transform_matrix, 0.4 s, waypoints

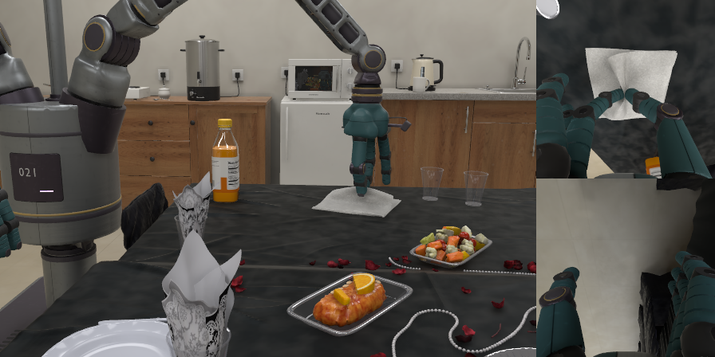R 742 125 49, 0 0 -100, 0 100 0, 202, tips 0 -119 232, 37 116 235, 0 116 235, -37 116 235. L 115 934 18, 1 0 -100, 93 -36 1, 0, tips 0 13 233, 37 -129 230, 0 -14 236, -37 -138 227. Camera 1581 775 364, -97 -7 -22, -8 100 0
right matrix: -1.000 0.000 -0.003 0.742 0.000 1.000 -0.001 0.125 0.003 -0.001 -1.000 0.049; gripper: 0.202; thumb: 0.000 -0.119 0.232; index: 0.037 0.116 0.235; middle: 0.000 0.116 0.235; ring: -0.037 0.116 0.235
left matrix: 0.360 0.933 0.014 0.115 0.933 -0.360 -0.001 0.934 0.004 0.013 -1.000 0.018; gripper: 0.000; thumb: 0.000 0.013 0.233; index: 0.037 -0.129 0.230; middle: 0.000 -0.014 0.236; ring: -0.037 -0.138 0.227

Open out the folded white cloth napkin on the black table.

right matrix: -1.000 0.000 -0.001 0.742 0.000 1.000 -0.001 0.125 0.001 -0.001 -1.000 0.049
left matrix: 0.361 0.932 0.015 0.115 0.932 -0.361 -0.006 0.935 0.000 0.016 -1.000 0.016; thumb: 0.000 -0.019 0.217; index: 0.037 -0.124 0.232; middle: 0.000 0.032 0.210; ring: -0.037 -0.143 0.224
